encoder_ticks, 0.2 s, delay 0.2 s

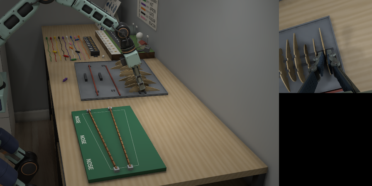R joints 0 42 -4 81 5 36 -3, 703 -28 893, 34 -1 -94, -6 -100 -1, 11. Torso joints 305. Base. Camera 250 -1455 1537, 27 87 -42, 96 -28 3
2045,2531,1998,2974,2110,2462,2018,11,305,0,0,2048

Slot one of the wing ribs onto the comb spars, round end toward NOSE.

2044,2532,1998,2974,2110,2462,2018,0,305,0,0,2048
